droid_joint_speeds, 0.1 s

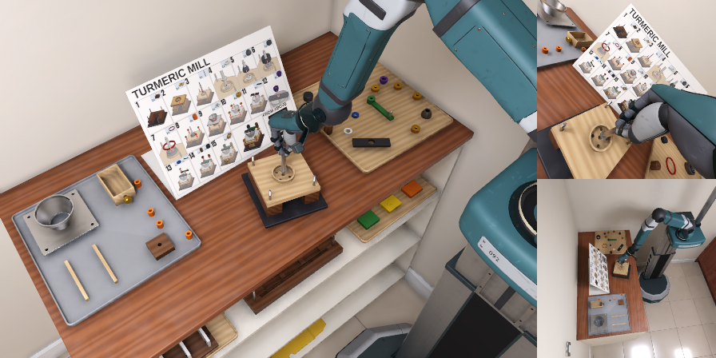R joints 85 56 110 -23 0, 120 -537 162, 0 0 -100, 8 -100 0, 0, tips 15 39 124, 22 48 124, 4 57 126. Torso joints 980. Base. Camera 625 48 1029, -38 -49 -78, -78 63 -1

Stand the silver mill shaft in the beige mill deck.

[0.01, 0.02, -0.01, -0.02, 0.00, 1.00, 0.000, 0.000, 0.000, 0.000, 0.000, 0.000, 0.000, 0.000, 0.000, 0.000, 0.000, 0.000, 0.00]
